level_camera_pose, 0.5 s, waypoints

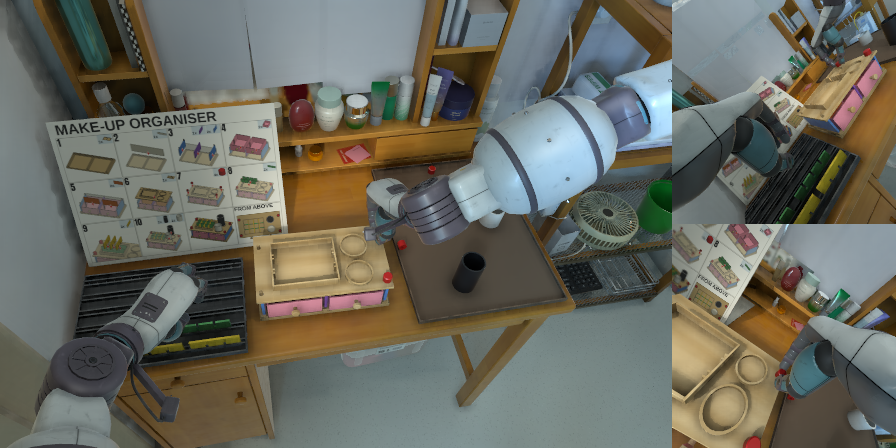R 112 753 563, -3 100 6, -25 -7 97, 4, tips 22 41 153, 24 73 155, 9 56 78. L -223 714 365, -4 91 41, -34 38 -86, 20, tips 21 -38 153, 29 -78 155, 5 -78 154. Base. Camera 1605, 3 79 61, 100 -4 0
R528688391497600506475493597004t500500500i500500500m500500500 L444679341496591541466538414020t500500500i500500500m500500500 B500500500

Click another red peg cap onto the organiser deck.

R528688391497600507475493597000t501512497i502488496 L444678341496591541466538414020t500501500i500499500
